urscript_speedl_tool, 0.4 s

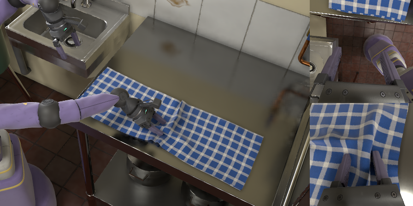R 87 1053 754, 78 60 -18, -22 0 -98, 39. L -232 936 986, 31 94 -16, -46 0 -89, 68. Camera 1949, 5 78 63, 100 -6 0

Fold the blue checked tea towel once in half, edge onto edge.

speedl(in_tool([0.015, 0.007, 0.021, -0.01, 0.04, 0.00]), a=5) # right
rq_move(111) # right
speedl(in_tool([0.000, 0.000, 0.000, 0.00, 0.00, 0.00]), a=5) # left
rq_move(0) # left
